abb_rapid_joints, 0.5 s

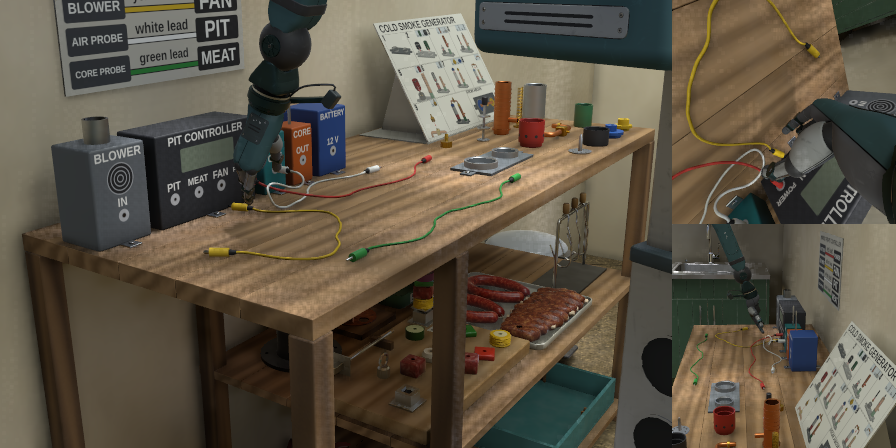R joints -23 64 93 0 -93, 597 192 864, 54 -42 -73, -14 80 -58, 39, tips 14 12 126, 15 87 127, 6 43 68. Torso joints 803. Base. Camera -511 832 1192, 78 -55 -30, -58 -81 -2
MoveAbsJ [-23.1,64.4,93.0,0.4,-93.5], vmax, fine, tool0;
g_MoveTo 38.5;
Set_thumb [14.4,11.7,126.3];
Set_index [14.7,87.1,127.1];
Set_middle [6.4,43.3,68.4];
Set_torso [803.3];
Set_base [0.0,0.0,0.0];

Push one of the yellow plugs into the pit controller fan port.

MoveAbsJ [-19.8,61.1,99.1,-5.1,-62.5], vmax, fine, tool0;
g_MoveTo 70.8;
Set_thumb [15.4,-12.3,123.2];
Set_index [15.5,106.0,124.3];
Set_middle [6.4,43.5,73.8];
